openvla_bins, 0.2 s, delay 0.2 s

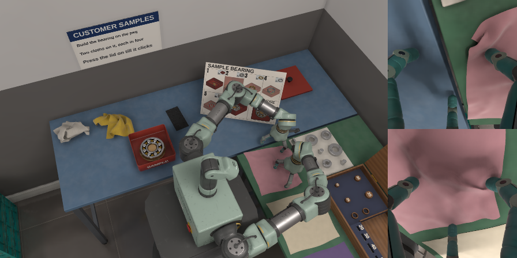R 464 228 1683, -9 56 82, 77 56 -30, 110, tips 0 -63 147, 54 32 147, -54 32 147. L 426 68 1786, -5 47 88, 58 73 -36, 109, tips 0 62 146, 54 -32 147, -55 -31 147. Base. Camera 1560, 1 -54 -84

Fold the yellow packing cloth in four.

131 128 128 128 128 128 196 128 128 128 129 128 128 128 128 128 124 134 125 128 128 128 199 128 128 128 128 128 128 128 128 128 128 128 128
